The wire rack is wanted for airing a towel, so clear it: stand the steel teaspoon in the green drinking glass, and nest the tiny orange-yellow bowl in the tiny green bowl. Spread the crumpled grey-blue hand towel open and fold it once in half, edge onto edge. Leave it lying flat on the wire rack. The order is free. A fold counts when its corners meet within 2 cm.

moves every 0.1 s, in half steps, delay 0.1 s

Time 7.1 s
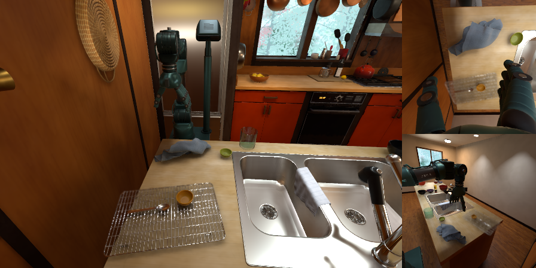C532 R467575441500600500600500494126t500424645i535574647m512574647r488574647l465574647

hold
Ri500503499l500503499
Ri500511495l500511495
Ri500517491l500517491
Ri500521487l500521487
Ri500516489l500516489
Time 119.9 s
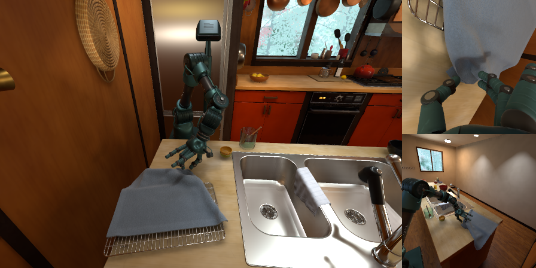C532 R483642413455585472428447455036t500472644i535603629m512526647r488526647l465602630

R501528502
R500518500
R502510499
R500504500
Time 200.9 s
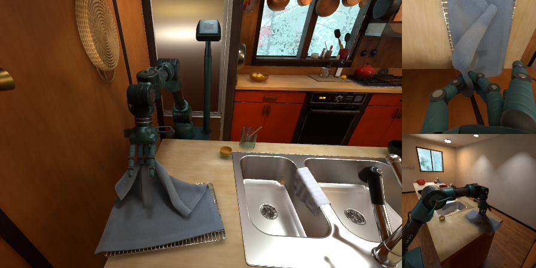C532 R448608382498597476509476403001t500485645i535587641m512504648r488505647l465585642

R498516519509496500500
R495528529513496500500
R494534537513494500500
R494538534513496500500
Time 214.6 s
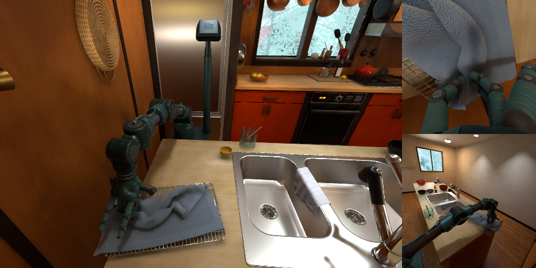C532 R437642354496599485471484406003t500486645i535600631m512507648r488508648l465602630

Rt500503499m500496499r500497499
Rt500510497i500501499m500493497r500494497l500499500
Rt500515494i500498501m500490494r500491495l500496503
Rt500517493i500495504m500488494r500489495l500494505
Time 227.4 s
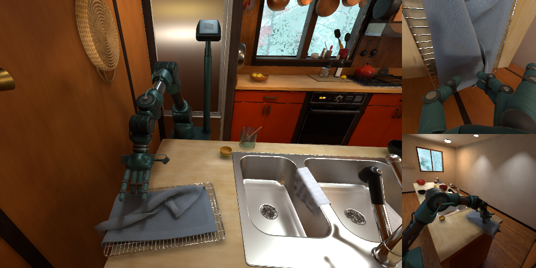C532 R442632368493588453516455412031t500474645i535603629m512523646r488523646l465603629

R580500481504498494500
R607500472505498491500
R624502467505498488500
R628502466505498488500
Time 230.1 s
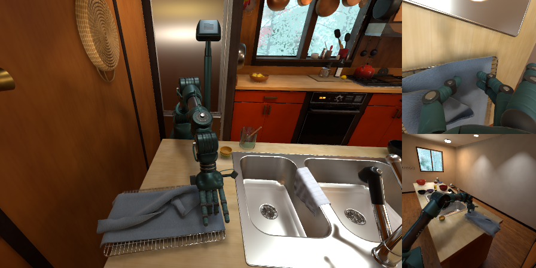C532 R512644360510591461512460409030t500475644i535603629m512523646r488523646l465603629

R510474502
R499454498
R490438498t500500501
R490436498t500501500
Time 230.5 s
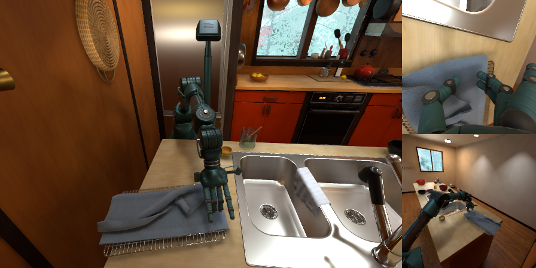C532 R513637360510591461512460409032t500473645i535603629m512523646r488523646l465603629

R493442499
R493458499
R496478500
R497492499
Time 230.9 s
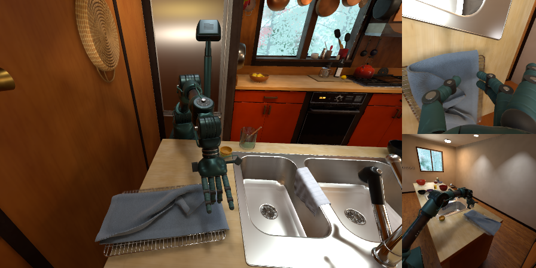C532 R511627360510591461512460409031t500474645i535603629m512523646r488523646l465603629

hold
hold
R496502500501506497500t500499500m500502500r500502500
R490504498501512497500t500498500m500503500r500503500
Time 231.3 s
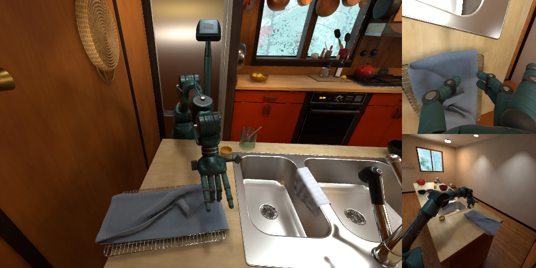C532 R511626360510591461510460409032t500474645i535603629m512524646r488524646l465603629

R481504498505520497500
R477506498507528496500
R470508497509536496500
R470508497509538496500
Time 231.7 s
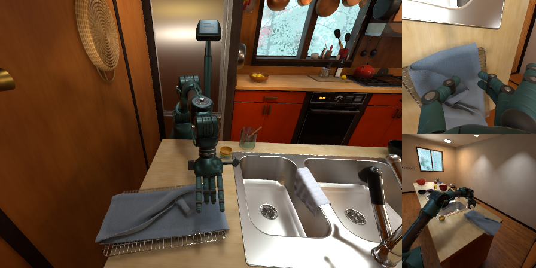C532 R506628359505593463491464407036t500472645i535603629m512526646r488526646l465603629

R468508498509538496500
R470506497507538496500
R470508497509538496500
R470508497509538496500
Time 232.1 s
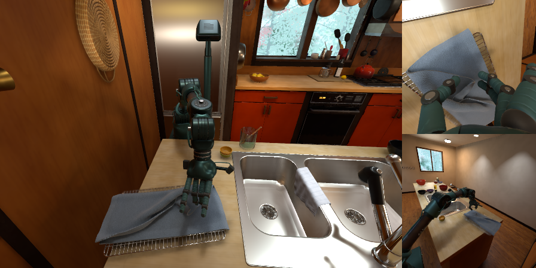C532 R500629359499595469465470411036t500472645i535603629m512526646r488526646l465603629

R467508496509538496500
R470510497509538496500
R470510497507536496500
R470514497504538496500
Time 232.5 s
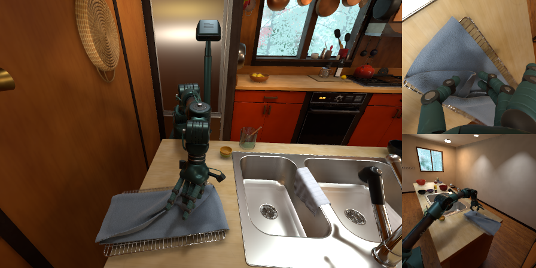C532 R493631358495597475441477423036t500472645i535603629m512526646r488526646l465603629

R469516495504540496500
R469516495503538496500
R471518496503536496500
R472514498501534497500
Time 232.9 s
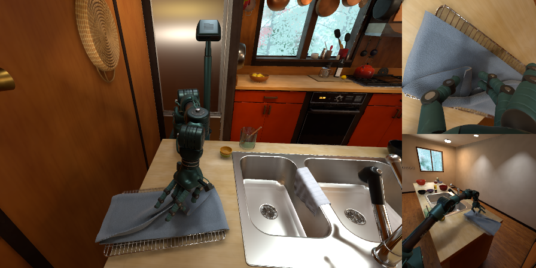C532 R486634357492597479421481441036t500472645i535603629m512526646r488526646l465603629

R481516498502526499500
R488508499502518499500
hold
hold
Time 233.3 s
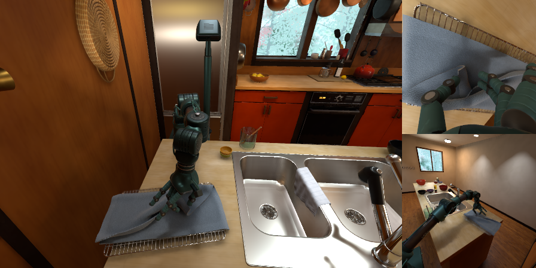C532 R483636357491598482413483453036t500472645i535603629m512526646r488526646l465603629

hold
R503506501500498500500
R505510502501496502500
R505516502501494502500
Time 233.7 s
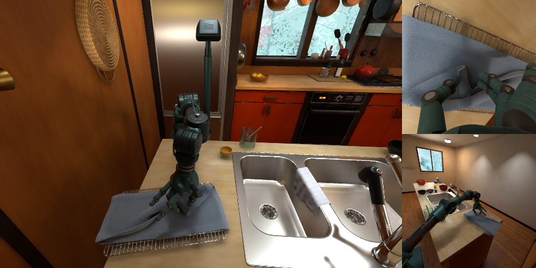C532 R484637357490598482414482452036t500472645i535603629m512526646r488526646l465603629

R507522501501492502500
R503520501
R504520500
R500516500
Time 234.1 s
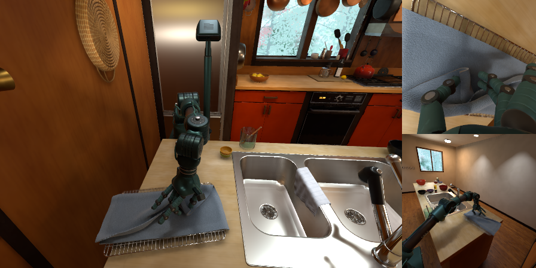C532 R485642358490598482416482449036t500472645i535603629m512526646r488526646l465603629

R500510500
R500504500
R500502500
hold
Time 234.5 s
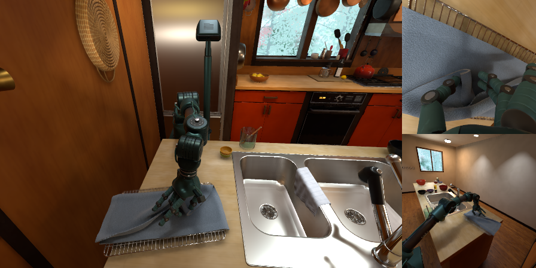C532 R485643358490598482416482449036t500472645i535603629m512526646r488526646l465603629

hold
Rt500504500m500497500r500497500
Rt500506500m500495500r500495500
hold
Rt500506500m500495500r500495500
Rt500506500m500495500r500496500
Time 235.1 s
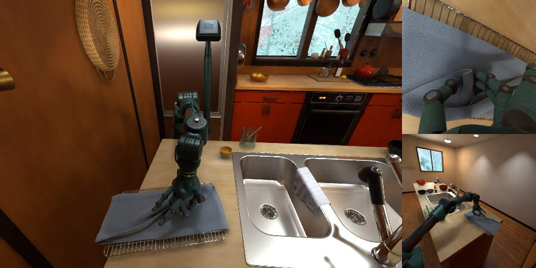C532 R485643358490598482416482449026t500477645i535603629m512521646r488521646l465603629

Rt500506500r500496500
Rt500506500m500495500r500496500
Rt500506500m500495500r500496500
Rt500506500m500495500r500495500
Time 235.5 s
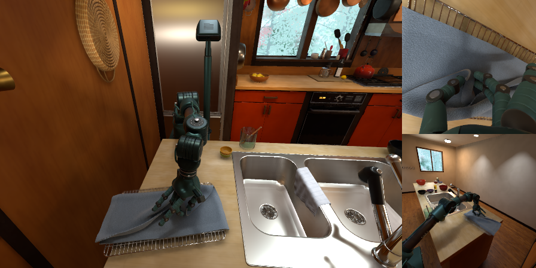C532 R485643358490598482416482449016t500483645i535603629m512516647r488517646l465603629

Rt500506500m500495500r500495500
Rt500506499m500495500r500495500
Rt500507499m500495500r500494500
Rt500507499m500495500r500494499
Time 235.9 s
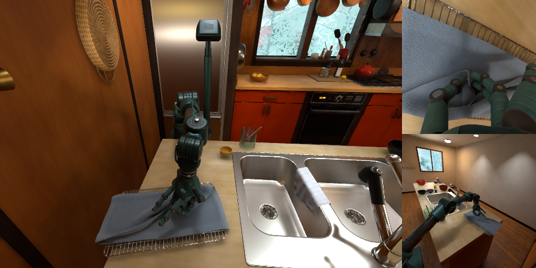C532 R485643358490598482416482449007t500487645i535603629m512511647r488513648l465603629

Rm500494499r500493499
Rt500502499m500494499r500493499
Rt500501499m500493499r500493499
Rm500493499r500492499
Rm500493499r500491499
Rm500493499r500491499
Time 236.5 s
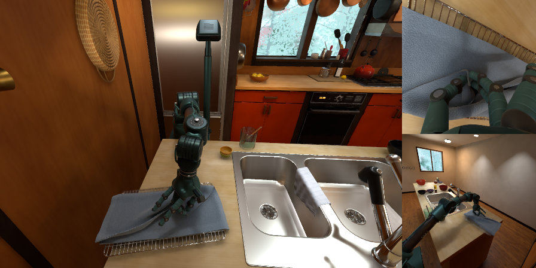C532 R485643358490598482416482449004t500486646i535603629m512507648r488509648l465603629

Rt500506498m500495498r500494497
Rt500512496i500496503m500491496r500490495l500496503
Rt500516493i500494505m500488494r500487493l500494505
Rt500517493i500494505m500487494r500486494l500494505
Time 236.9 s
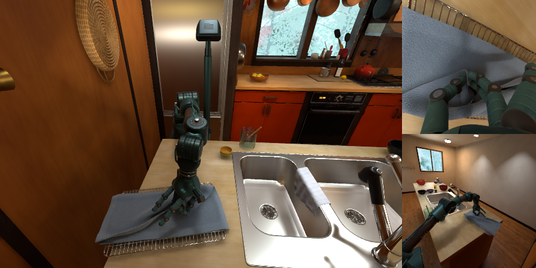C532 R485643358490598482416482449001t500487645i535600631m512505648r488507648l465600631

R500498500i500494505r500487494l500494505
R502490499i500494505l500494505
R503482501i500493505l500493505
R506474504i500493504l500493504
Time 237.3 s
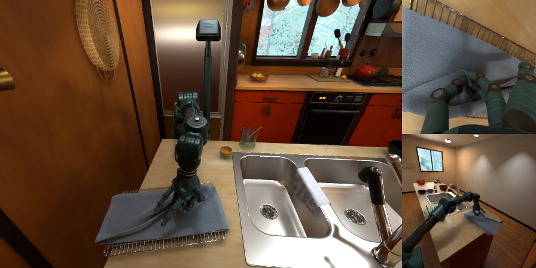C532 R485641358490598482416482449000t500488645i535593637m512505648r488506648l465593637

R508466507i500493504l500493504
R510468506i500493504l500493504
R504476504i500493504l500493504
R504488503i500493504l500493504
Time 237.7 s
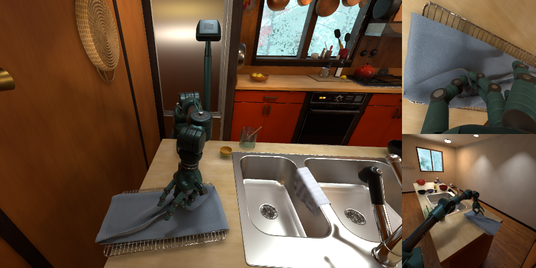C532 R487635359490598482416482449000t500488645i535584642m512505648r488506648l465584642

Rl500494503
Ri500497501
hold
Ri500499500
R501494502500496500500t500516492i500499500m500486493r500486493l500499500
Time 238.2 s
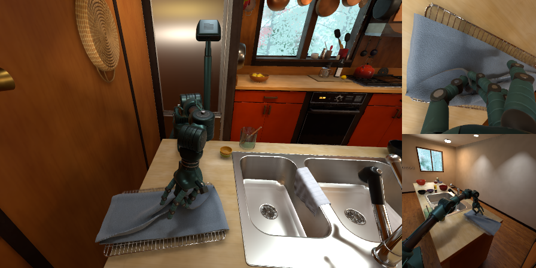C532 R487634359490598482416482449000t500488645i535579645m512505648r488506648l465578645

R504486504499490498500t500517492
R510474511498480496500
R515462517497468495500
R523454520496458493500
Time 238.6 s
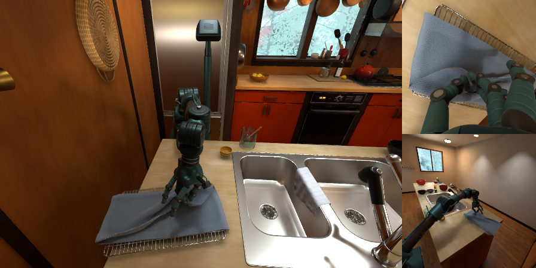C532 R489630361494598480424483438000t500488645i535578645m512505648r488506647l465577645

R527448522497454495500
R530450521496452497500
R533456517495452503500
R535460512494450505500
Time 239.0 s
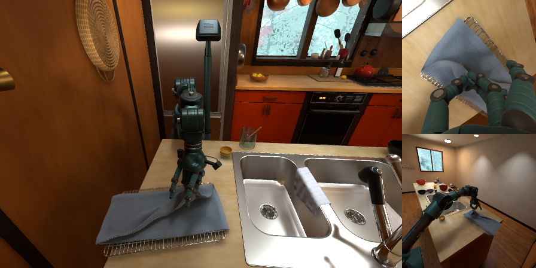C532 R495619365503597476448481417000t500489645i535578645m512505648r488506647l465577645

R540470505495450507500
R539482494493454508500
R546492484493456508500
R539500479493464508500
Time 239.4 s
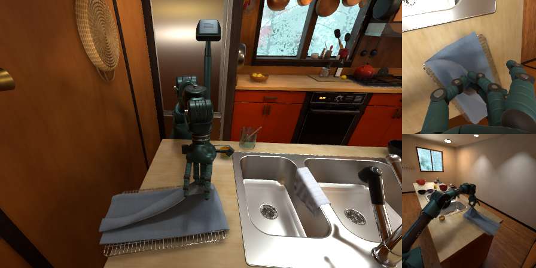C532 R504615364506596473481475405000t500489644i535578645m512505648r488506647l465577645

R526504480496476504500
R516502488496486502500
R506500495498494501500
hold
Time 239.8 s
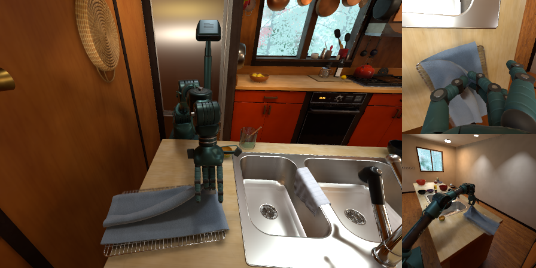C532 R508615361507596471494472404000t500489644i535578645m512505648r488506647l465577645

hold
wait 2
R504506494498498501500
R511514486498494501500
R521526474496490502500
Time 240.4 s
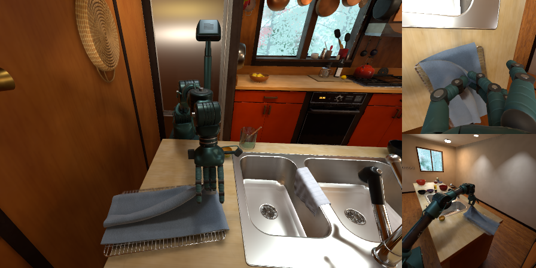C532 R509617360507595471495471404000t500489644i535578645m512505648r488506647l465577645

R525534465495488503500
R531544463495486503500
R531550463495486503500
R527554469495488503500
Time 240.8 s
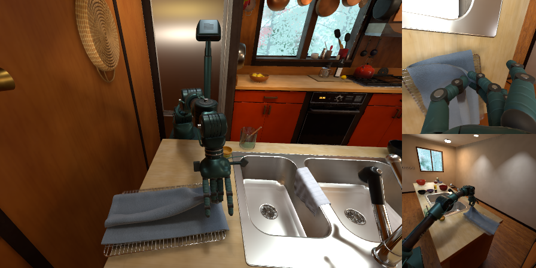C532 R515625353508595468505468405000t500489644i535578645m512505648r488506647l465577645

R523556475495490503500
R516552483496492500500
R511544490496494500500
R504536496496496500500
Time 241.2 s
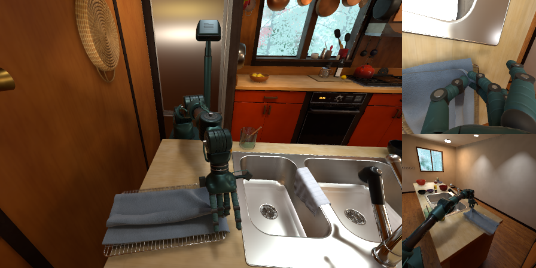C532 R518636349509594466511465407000t500489644i535578645m512505648r488506647l465577645

R506530499496498500500
R503522501
R501514502497498499500
hold
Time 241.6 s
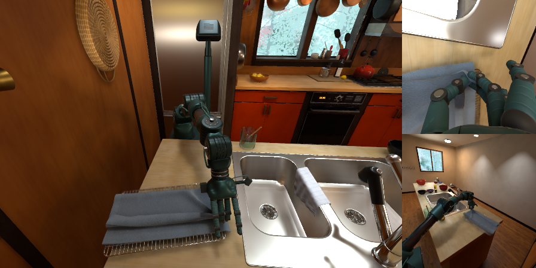C532 R519641348509593464512463408000t500489644i535578645m512505648r488506647l465577645

R500502500
hold
hold
hold
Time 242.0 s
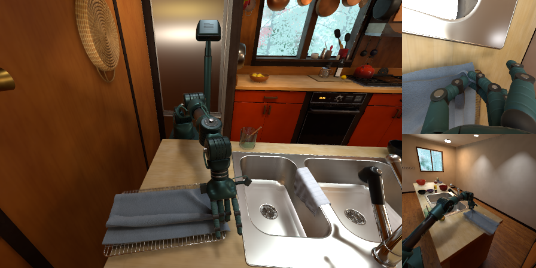C532 R519641348510593464512463408000t500489644i535578645m512505648r488506647l465577645

hold
Rt500511495i500505498m500491495r500491495l500505498
Rt500499498i500512494m500504498r500503498l500515492
Rt500489500i500518489m500514499r500513499l500519489
Rt500487500i500516489m500516499r500515499l500517489
Rt500486501i500512491m500515500r500514500l500513490
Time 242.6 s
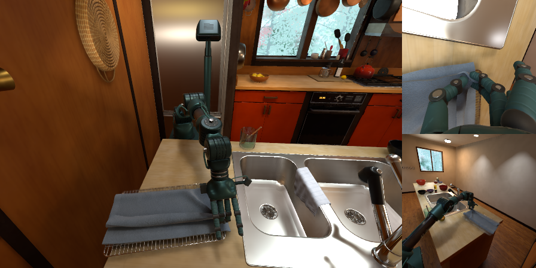C532 R519641348510593464512463408013t500484644i535593636m512515646r488515646l465596635

Rt500492501i500507495m500512500r500511501l500507494
Rt500496500m500508500r500507500
Rt500498500i500503498m500506500r500505500
R500498496t500498500i500502498m500504500r500504500
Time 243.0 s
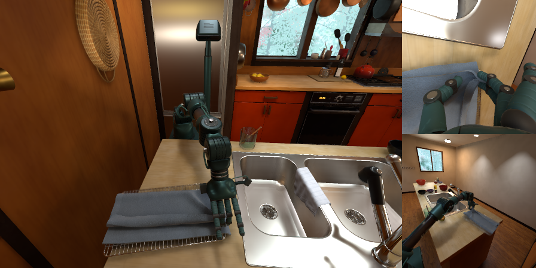C532 R519641348510593464512463408031t500477644i535601630m512526646r488526646l465602629

R502496490r500502500
R502494481m500501500r500500501
R503492474m500499500r500498500
R504492471r500497500
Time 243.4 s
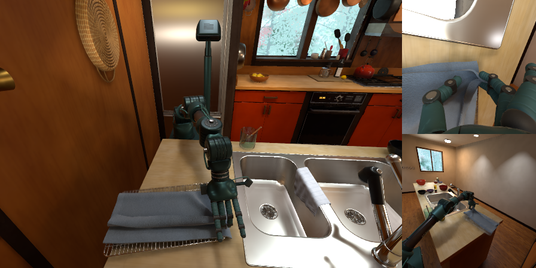C532 R520640345510593464512463408034t500475644i535602629m512527646r488527647l465602629

R505490473m500498501r500497500
R503492479497500499500m500498501r500497500
R502494481495500498500m500498501r500497500
R501494488495500498500m500498500
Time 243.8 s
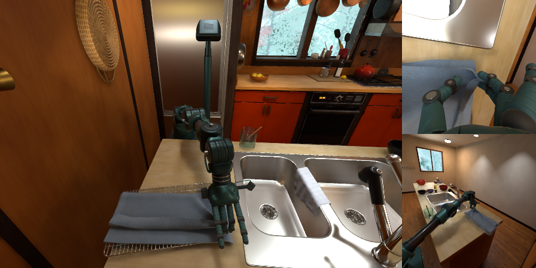C532 R520638340510592462512461409031t500475644i535602629m512525647r488524647l465602629

R502500495m500498500r500498500
hold
Rm500499500
hold
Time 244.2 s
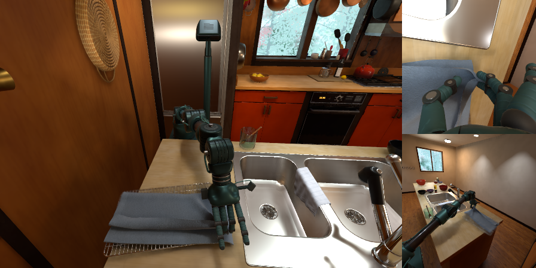C532 R520638340511591461512460409029t500475644i535602629m512523647r488522647l465602629

hold
hold
Rr500501500
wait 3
R493504499496500500500r500501500
R487512502491500500500
R482516504490502498500m500500499
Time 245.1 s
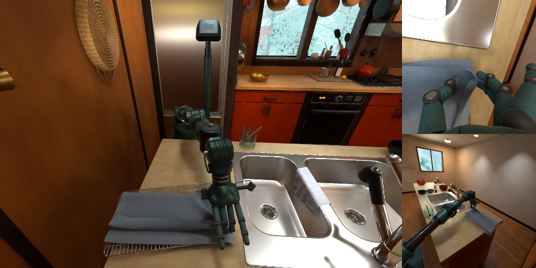C532 R519638339511591459512458410029t500475644i535602629m512523647r488523647l465602629

R482520504490502498500
R487516502
R496512502m500501500
hold
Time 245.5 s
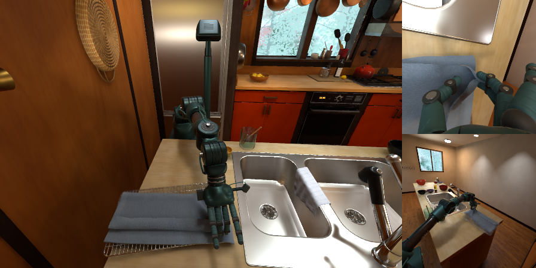C532 R517642340511588454511453412030t500475644i535602629m512523646r488523647l465602629

hold
Rt500499500
Rt500496500m500503500r500502500
R499502498t500492501m500507501r500507500
R498500496497500499500t500487501m500511501r500511500
R500498496t500482500m500515500r500515499
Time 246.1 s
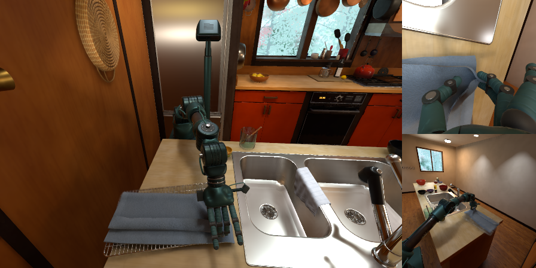C532 R517642340511588454511453412035t500474644i535602629m512527647r488527647l465602629

R500498496t500477499m500517499r500517499
R500500496497498499500t500475499m500511500r500511500
R500502496t500476498m500504500r500504500
R500504496497500499500t500479498
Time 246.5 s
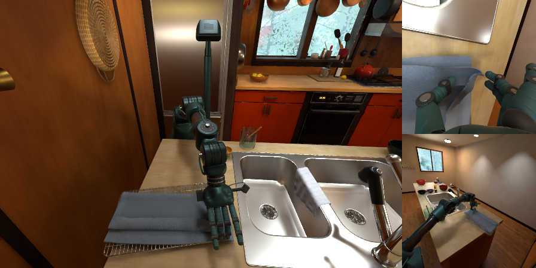C532 R517641339512587452511451413066t500460643i535602629m512543647r488543646l465602629

R502506495t500482498
R502506495497500499500t500485499m500499500
R500506496t500487500
R501506497496500500500t500490501
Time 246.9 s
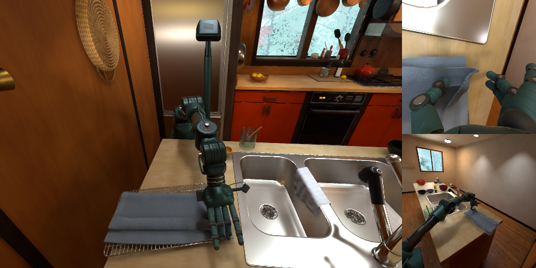C532 R517640338512586451511450414074t500451642i535602629m512543647r488543646l465602629

R500506496t500492501
R502506495t500494501
R501506493497500499500t500496501
R501506493496500500500t500498501
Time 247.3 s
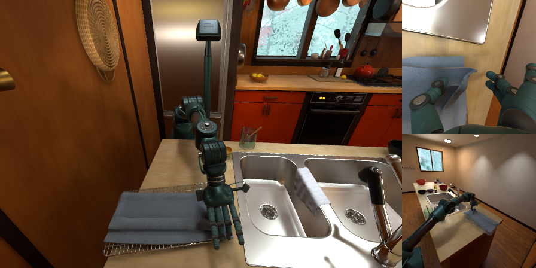C532 R517639337512586450511449415077t500448643i535602629m512542647r488543646l465602629

Rt500500501
Rt500502501
R501508497497500499500t500503501
Rt500504501
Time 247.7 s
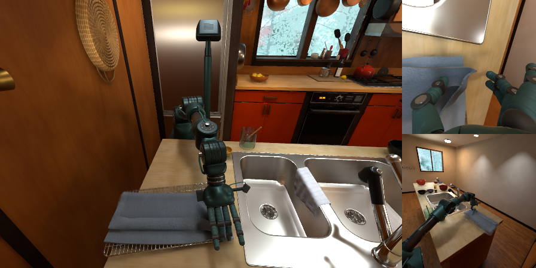C532 R517639337512585450511448415075t500450644i535602629m512542647r488543646l465602629

Rt500504501
R501506497497500499500t500504501
Rt500504501
hold
